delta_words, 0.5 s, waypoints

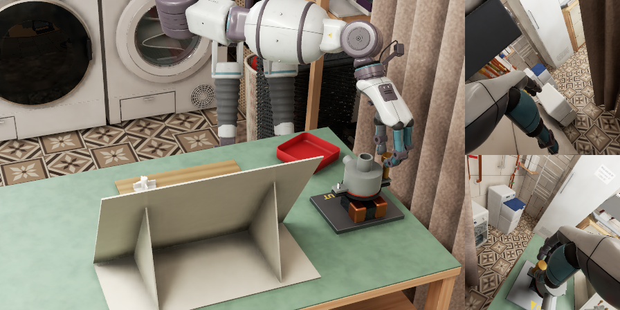R 361 891 1432, 1 100 1, 39 0 -92, 24, tips 22 36 153, 34 79 154, 9 81 154. L 944 835 1780, 0 100 0, -12 0 99, 119, tips 21 13 152, 30 -130 154, 6 -130 154. Camera 1035, 1 53 85, 100 -2 0

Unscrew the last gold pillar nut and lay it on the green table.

R right 1 down 3 ccw 10 tipleft 1 close 22t500518495i498489497m499489497 L right 1
